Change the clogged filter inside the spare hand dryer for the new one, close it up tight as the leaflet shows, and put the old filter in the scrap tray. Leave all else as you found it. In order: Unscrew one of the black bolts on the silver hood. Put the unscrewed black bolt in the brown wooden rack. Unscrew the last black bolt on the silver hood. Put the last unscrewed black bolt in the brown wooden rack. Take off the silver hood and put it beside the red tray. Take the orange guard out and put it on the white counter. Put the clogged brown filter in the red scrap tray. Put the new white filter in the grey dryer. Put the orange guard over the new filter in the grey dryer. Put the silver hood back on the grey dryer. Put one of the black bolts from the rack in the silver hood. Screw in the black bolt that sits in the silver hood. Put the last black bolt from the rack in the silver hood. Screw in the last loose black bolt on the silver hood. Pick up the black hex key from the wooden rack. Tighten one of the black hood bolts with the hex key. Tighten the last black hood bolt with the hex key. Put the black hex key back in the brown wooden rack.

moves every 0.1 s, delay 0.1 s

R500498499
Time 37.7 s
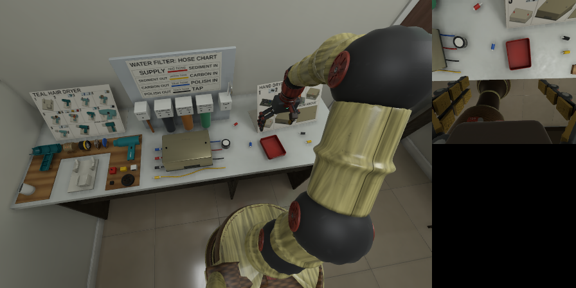C559 R572677382500600500598500519132e557541301 E490559

B500500505
B500500518
B500500534
B500500549
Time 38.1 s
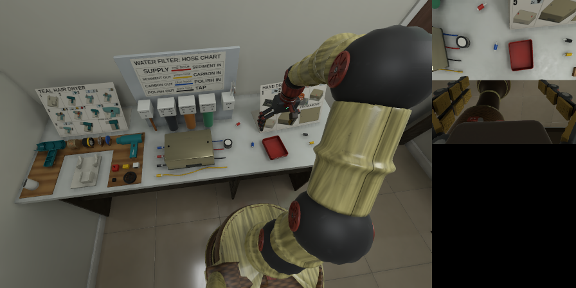C559 R571677382499600500598501519132e557541301 E490559

R498499498 B500500560
B500500566
B500500568
B500500565
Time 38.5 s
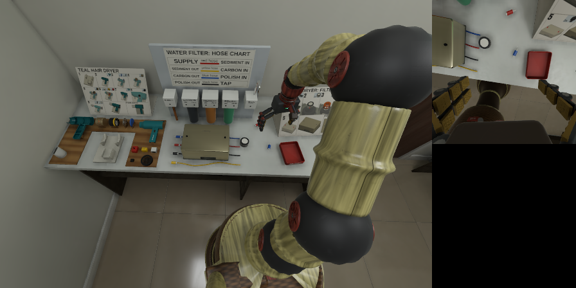C559 R572677382500600500598500519132e558541301 E490559

B500500556
B500500542
B500500526
hold
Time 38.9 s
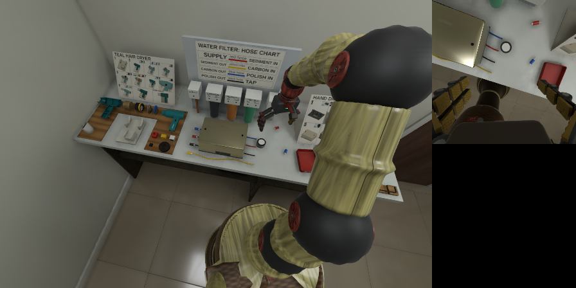C559 R572677382500600500598500519132e558540301 E490559

hold
hold
hold
hold
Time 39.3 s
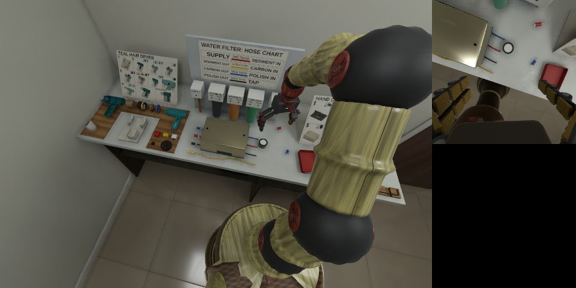C559 R571677382500600500598500519132e557541301 E490559

hold
E496500
E477500
E449500
E425500
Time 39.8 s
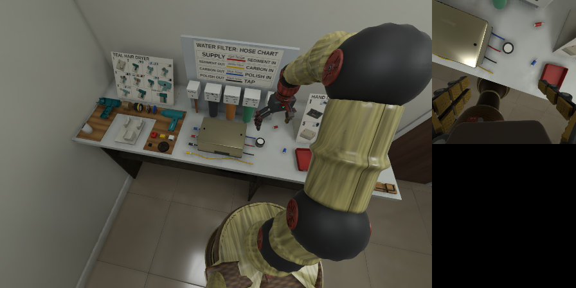C559 R564677385500600500597500523132e554541304 E487559

E421500
E440500
hold
hold
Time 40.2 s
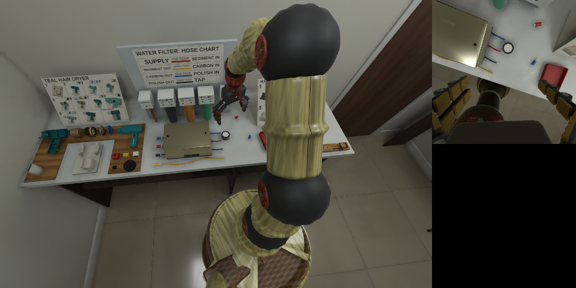C559 R521677396500600500587500549132e533541315 E471559

hold
hold
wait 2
R498501499500506500460
R495504500500513500460
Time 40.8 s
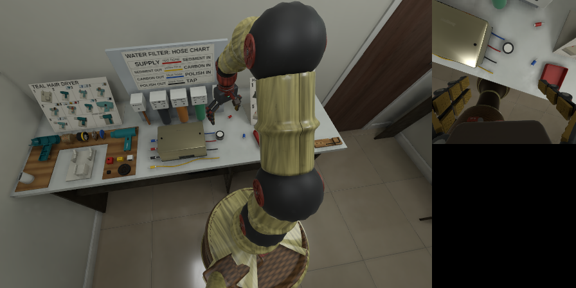C559 R513677396500600500584500554132e529541316 E468559

R491508500500523500460
R488510500500532500500
R484514500500541500460
R481516501501547500460
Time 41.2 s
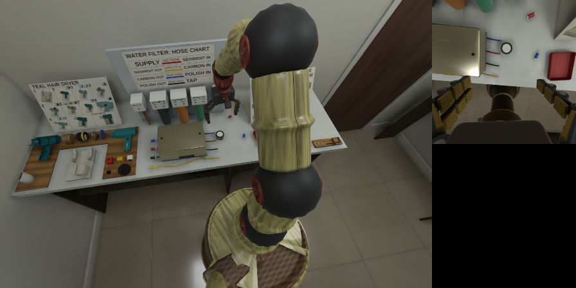C559 R509680397500600500597500523124e527542319 E468559

R480517501501550500460
R480517500500551501460
R481517501501552501460
R481518501501552500460
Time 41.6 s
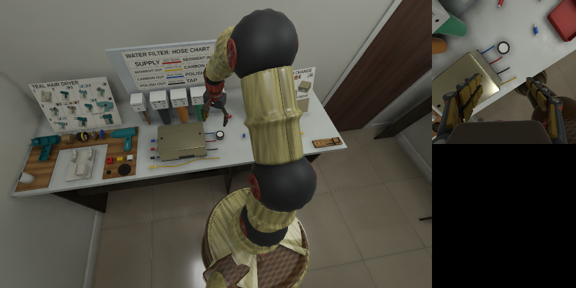C559 R501688398500600500587500451088e523546324 E468559

R480517501500552500461
R480518501500552501500
R480518501501552501500
R481518500501551501500
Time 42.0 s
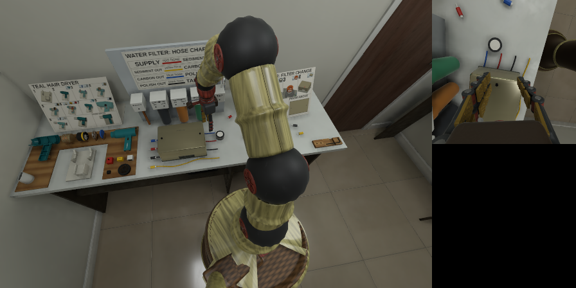C559 R492697399501600500527500404052e517551329 E468559

R482518501501551500500
R483517502500550500500
R485516501500545501500
R487514501501538501500
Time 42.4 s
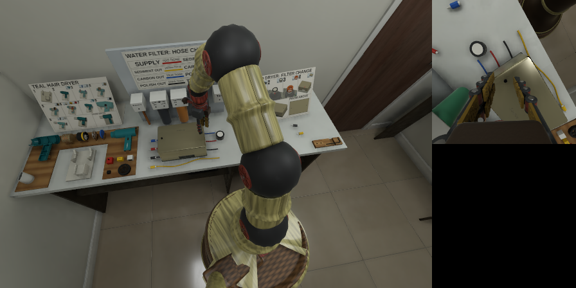C559 R484705399501600499453500411040e511557334 E468559

R492510500501527500500
R496505499501517500500
R499502499501509501500
hold
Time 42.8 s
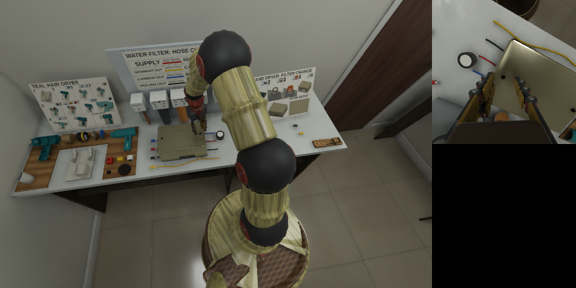C559 R480710400501600500422501437040e509560336 E468559

R501498499500500500500
hold
hold
hold
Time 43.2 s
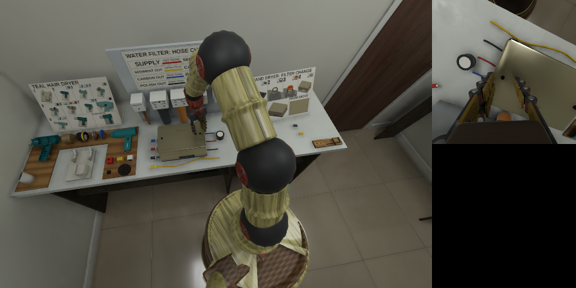C559 R479711400501600500419501441040e508561337 E468559

hold
R501498499
R501497498
hold
R501498499
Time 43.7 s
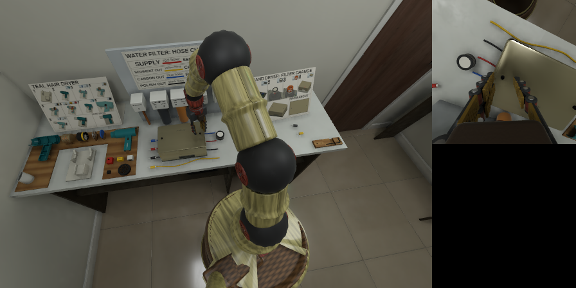C559 R479710399501600500419501441040e508560336 E468559

hold
hold
R501501500500500500480
R502505500
R502510499
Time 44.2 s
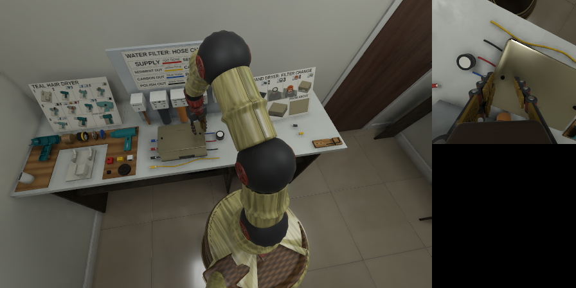C559 R479711400501600500419501441040e508561337 E468559

R502513499
R502511499
R502507499
R501502500
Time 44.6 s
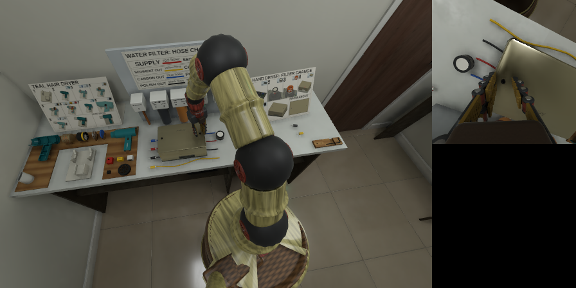C559 R480716400501600500419500441029e507564339 E468559

hold
hold
R501500499500500500490
R501500499500500500490
R501500499500500500490
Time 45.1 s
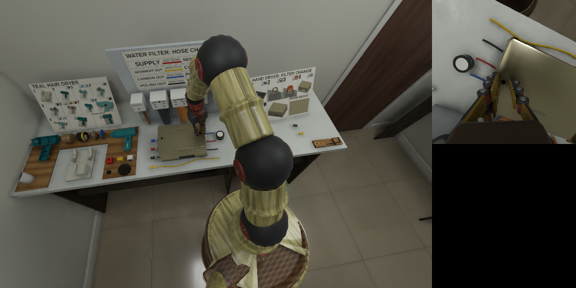C559 R480717400501600500419501441020e507564340 E468559

hold
R501500500500500500485
R501499500
hold
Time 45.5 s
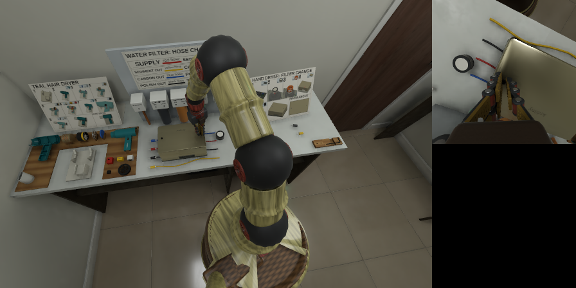C559 R480717400501600500419500441007e507564340 E468559

hold
hold
hold
hold
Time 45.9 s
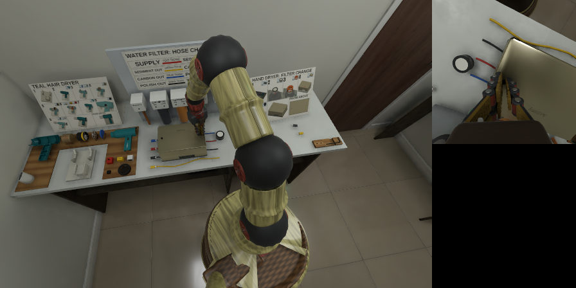C559 R480717400501600500419501441006e507564340 E468559

hold
R502499499500477501500
R502499499500454501500
R502498499501445500500
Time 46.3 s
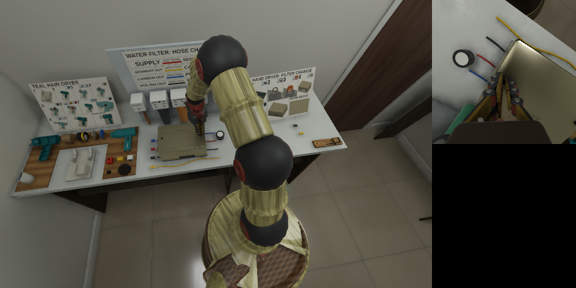C559 R480717400500600499435500424005e507564340 E468559

R502498499501444500500
R502498499500444500500
R502498500500444500500
R502499500500444500500
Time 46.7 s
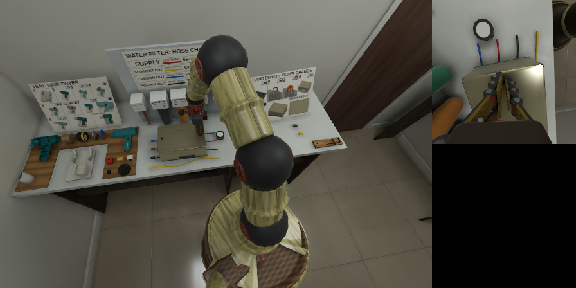C559 R480717399500600500512500401004e508564340 E468559

R502499500500444500500
R502499500500444500500
R502499500500444500500
R502499500500445501500
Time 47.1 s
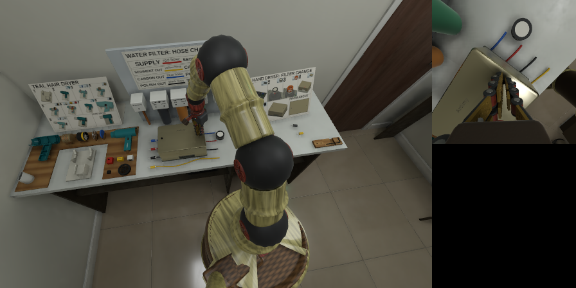C559 R481717400500600500582500443004e508564340 E468559

R502499501500445501500
R502499501500444500500
R501499500501444500500
R501499500501444500500
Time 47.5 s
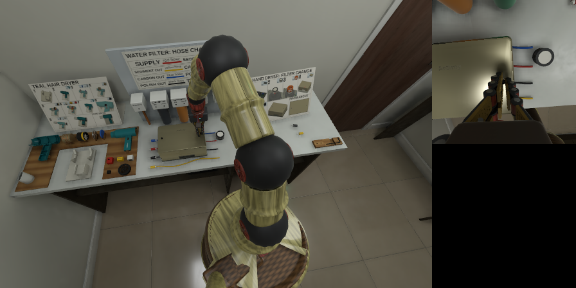C559 R481717400499600500598501522004e508564340 E468559

R501499500500444500500
R501499500500444500500
R501499500500444500500
R501498500501444500500
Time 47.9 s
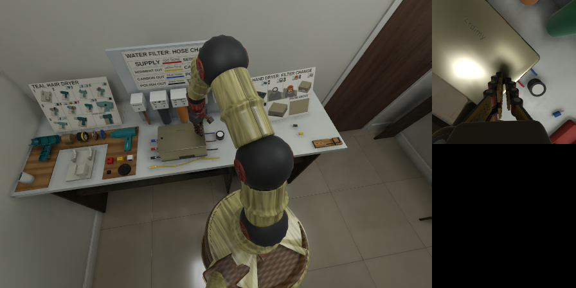C559 R481717400499600499549501587004e508565340 E468559

R501498499501444500500
R501498500501444500500
R501498500500444500500
R501498500500444500500
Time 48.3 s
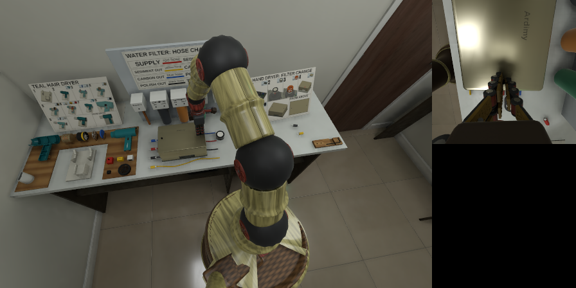C559 R480717401499600499468500595004e508564340 E468559

R502498499500444500500
R502498499501444500500
R502498499501444500500
R502498499500445500500
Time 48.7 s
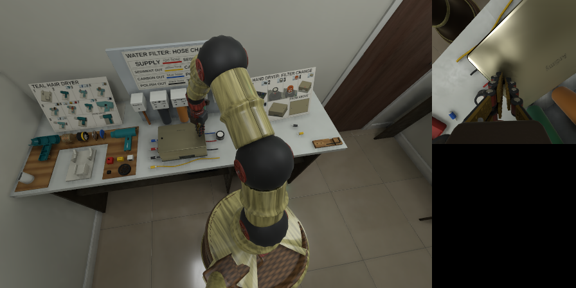C559 R480717400500600500408500540004e508564340 E468559

R502498500500448500514
R502498500500467500500
hold
hold
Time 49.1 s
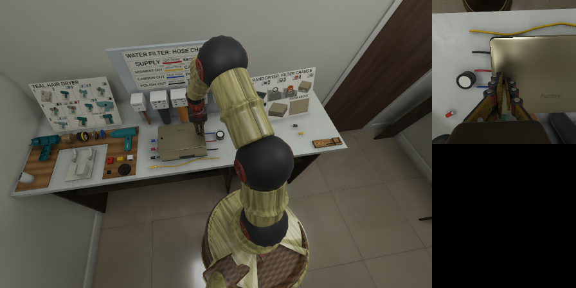C559 R480717400500600499402500480004e508565340 E468559

hold
hold
R502499500
hold
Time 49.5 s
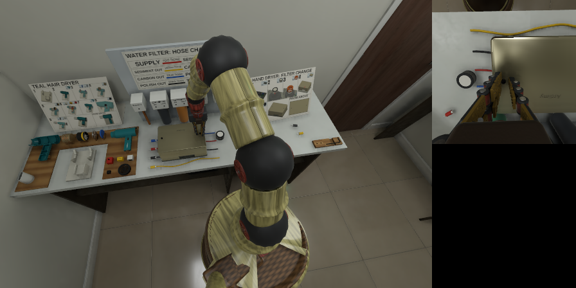C559 R480717401500600499402500480019e508564340 E468559

R501499500500504500500
R501498500500523500500
R501498499500544500500
R501498499500554500500
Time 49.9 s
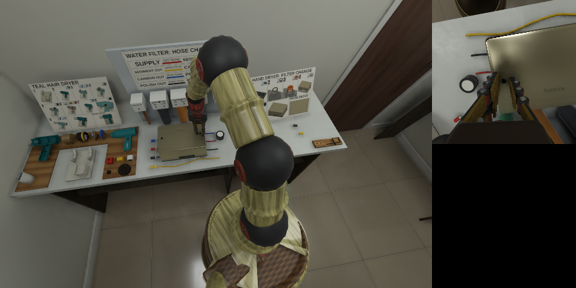C559 R480717401500600499400500504020e508565340 E468559

R501498500500556500500
R501498500500556500500
R501498500500556500500
R501498499500556500500
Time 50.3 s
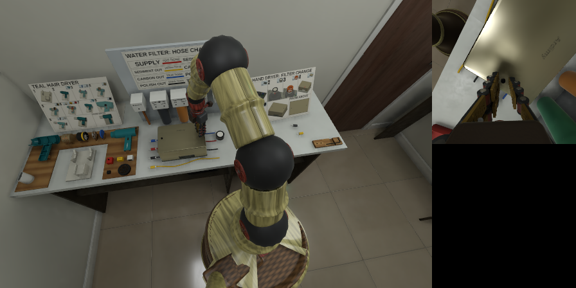C559 R480717401500600499428500569020e508565340 E468559

R501498499500555500500
R502498499500555500500
R502499499500556500500
R502499499500556500500
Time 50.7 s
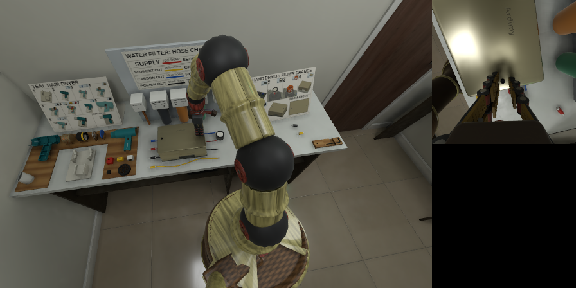C559 R481716401499600500513500599020e508564340 E468559

R502499499500556500500
R501498499500556500500
R501498498499556500500
R501498498499556500500
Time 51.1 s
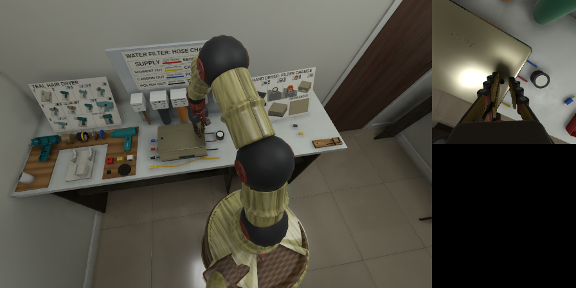C559 R481717400499600500583500556020e508564339 E468559

R501499498500556500500
R501499498500555500500
R501498498500555500500
R500498499500556500500
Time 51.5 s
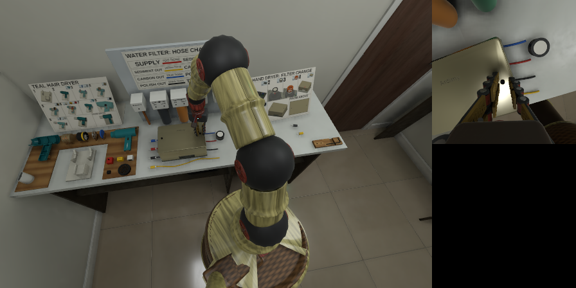C559 R481717400500600500597500477020e508564339 E468559

R500499499500556500500
R500499499500556500500
R500498499500556500500
R500498499500556500500
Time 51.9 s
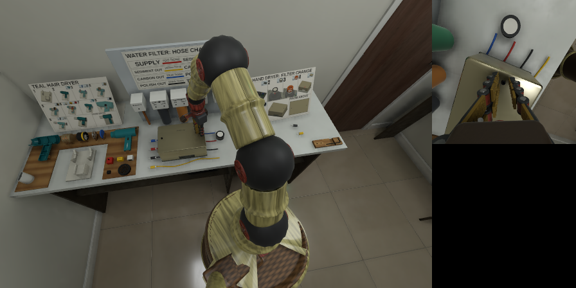C559 R481717400500600500548500412020e508564339 E468559

R500498499501556500500
R500498499501556500500
R500498499500556500480
R500499499500555500500
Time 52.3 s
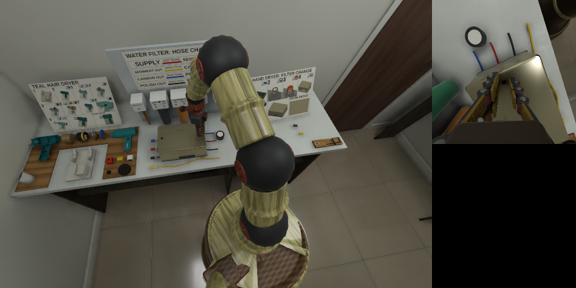C559 R480716400500600500467501406020e508564339 E468559

R500500500500552500500
R501499500500533500500
hold
hold
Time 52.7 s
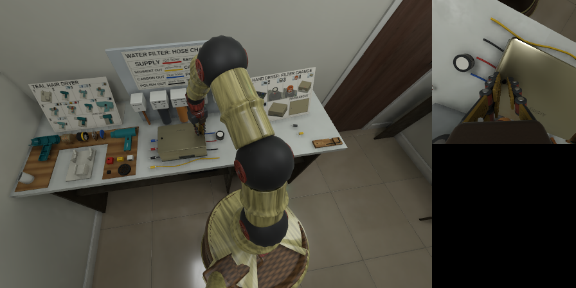C559 R480717400501600500419500441011e508565339 E468559

hold
hold
hold
R502498499500477500500
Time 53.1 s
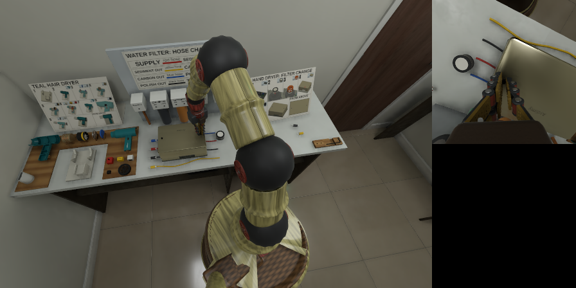C559 R480717400500600500419500441007e508564339 E468559

R502499500500454500500
R502499500500444500500
R503499499501443500500
R503499500501443500500
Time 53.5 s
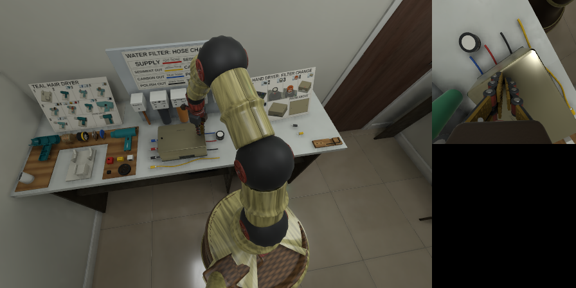C559 R480717400500600500470500405004e508565340 E468559

R503499500500443500500
R503499500500443500500
R503499500500443500500
R502499500501443500500
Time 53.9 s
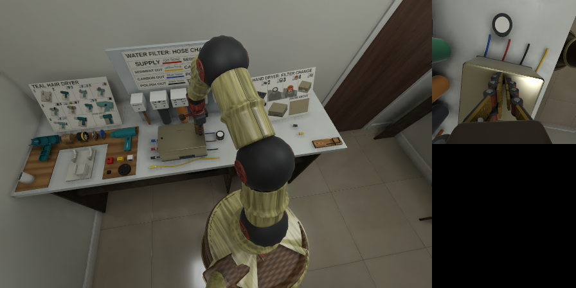C559 R481717400500600500551500414004e508564340 E468559

R502499500501443500500
R502499500500444500500
R502499500500444499500
R502499500501444500500
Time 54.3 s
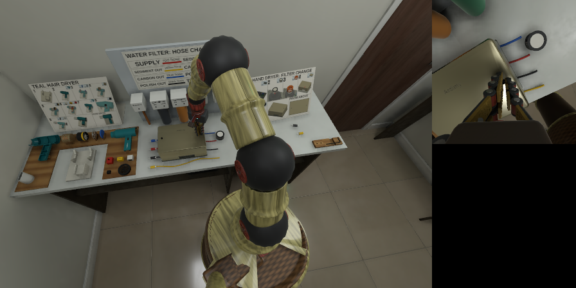C559 R481717400499600500598501480004e508564340 E468559

R502499500500444500500
R502499500500444500500
R502499500500444500500
R502499500500444500500
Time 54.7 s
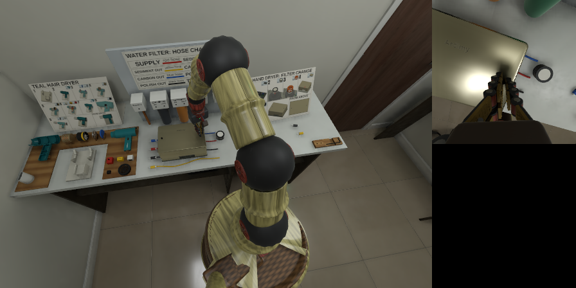C559 R481717400499600500580501560004e508565340 E468559

R501499500501444500500
R501499500501444500500
R501499499500444500500
R501499499500445500500
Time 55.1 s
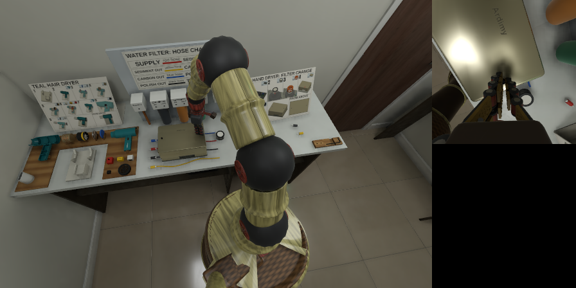C559 R481717401499600500509500600004e508565340 E468559

R501499499500444500500
R502499499500444500500
R502499499500444500500
R502499499500444500500
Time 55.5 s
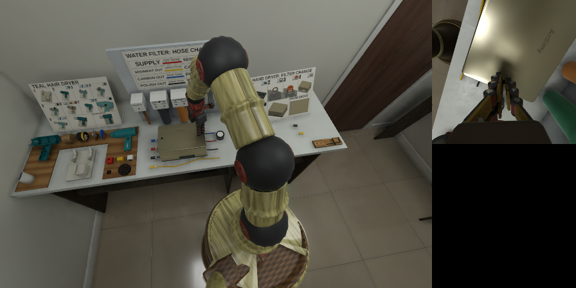C559 R480717401500600499432500574004e508565340 E468559

R502499499500444500500
R502499499500445500500
R502499499500448500514
R502499499500467500500
